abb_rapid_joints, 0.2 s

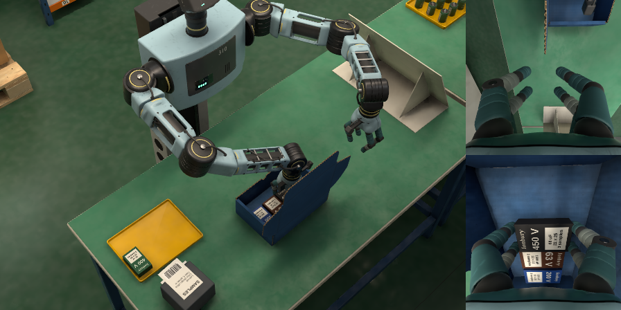R joints 77 6 -104 72 81 -72 69, 471 21 833, 1 0 -100, 100 1 1, 77, tips 18 -46 131, 19 47 131, -19 47 131, -19 -46 131. L joints 87 36 -73 75 -97 103 -142, 564 217 1062, 0 0 -100, -100 0 0, 36, tips 19 26 131, 19 -26 131, -19 -26 131, -19 26 131. Torso joints 733. Base. Camera 1189 -815 2500, -47 39 -80, 65 76 -1
T_ROB_R: MoveAbsJ [77.0,6.2,-103.7,72.3,81.4,-71.7,68.8], vmax, fine, tool0;
T_ROB_R: g_MoveTo 76.9;
T_ROB_R: Set_thumb [18.5,-46.2,130.9];
T_ROB_R: Set_index [18.6,46.9,131.3];
T_ROB_R: Set_middle [-18.6,47.1,131.5];
T_ROB_R: Set_ring [-18.6,-46.1,131.3];
T_ROB_L: MoveAbsJ [86.7,35.9,-73.1,74.6,-96.7,103.4,-142.3], vmax, fine, tool0;
T_ROB_L: g_MoveTo 36.2;
T_ROB_L: Set_thumb [18.6,26.2,130.7];
T_ROB_L: Set_index [18.6,-26.1,131.4];
T_ROB_L: Set_middle [-18.6,-26.1,130.9];
T_ROB_L: Set_ring [-18.6,26.1,130.6];
Set_torso [733.2];
Set_base [0.0,0.0,0.0];

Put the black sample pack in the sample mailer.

T_ROB_R: MoveAbsJ [77.1,6.2,-103.7,72.5,81.3,-71.7,69.0], vmax, fine, tool0;
T_ROB_R: g_MoveTo 62.2;
T_ROB_R: Set_thumb [18.5,-26.3,129.9];
T_ROB_R: Set_index [18.6,15.9,128.2];
T_ROB_R: Set_middle [-18.6,16.1,128.4];
T_ROB_R: Set_ring [-18.6,-16.1,128.3];
T_ROB_L: g_MoveTo 36.0;
T_ROB_L: Set_thumb [18.6,26.6,130.6];
T_ROB_L: Set_index [18.6,-26.3,131.5];
T_ROB_L: Set_middle [-18.6,-26.0,131.6];
T_ROB_L: Set_ring [-18.6,26.1,130.7];
Set_base [-0.1,0.1,0.0];
